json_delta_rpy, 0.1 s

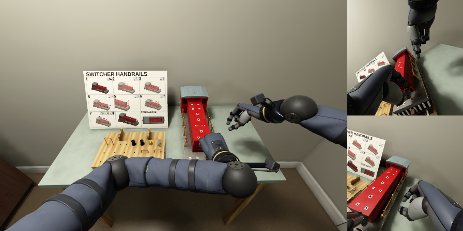R 535 -231 977, 4 42 -90, 100 0 5, 4, tips 15 32 125, 16 60 125, 6 43 74, -10 40 66, -21 39 59. L 453 -149 933, 40 -1 -92, -91 -10 -40, 5, tips 15 -33 125, 16 -61 126, 6 -44 72, -10 -40 65, -21 -38 57. Base. Camera 135 -2 1375, 76 -2 -65, -2 -100 0

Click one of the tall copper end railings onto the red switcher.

{"left": {"middle": {"middle_x": 0.0, "middle_y": 0.1, "middle_z": 1.5}}}
